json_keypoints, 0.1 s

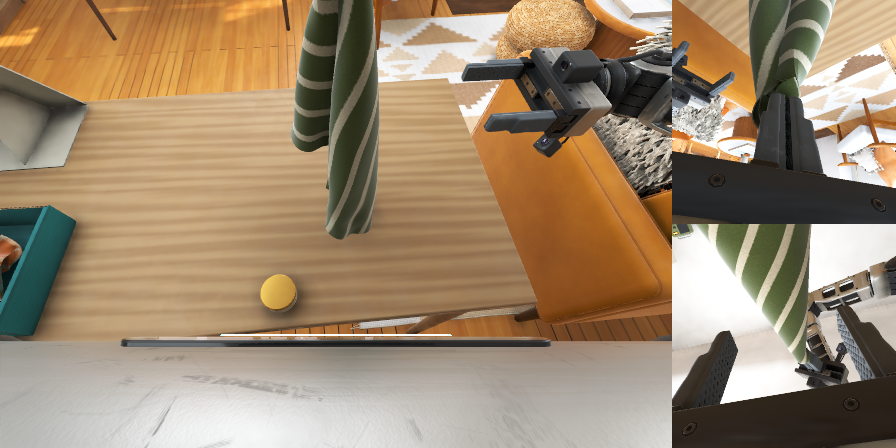R 410 -185 269, -11 99 3, -99 -11 0, 79. L 386 10 441, 35 -31 -88, 73 68 5, 2. Base. Head 0 63. Camera 103 0 521, 45 0 -89, 0 -100 0
{"right": {"points": [423.4, -304.2, 265.7, 459.1, -179.4, 269.3, 360.4, -190.7, 269.3]}, "left": {"points": [344.0, 47.4, 546.9, 393.6, 17.5, 441.2, 377.8, 2.7, 440.2]}, "base": [0.0, 0.0, 0.000], "head": [0.000, 1.100]}

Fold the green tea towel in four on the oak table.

{"right": {"points": [423.4, -304.2, 264.7, 459.1, -179.4, 268.3, 360.4, -190.7, 268.3]}, "left": {"points": [343.8, 47.1, 548.4, 392.9, 17.0, 442.7, 378.5, 3.1, 441.8]}, "head": [0.002, 1.099]}
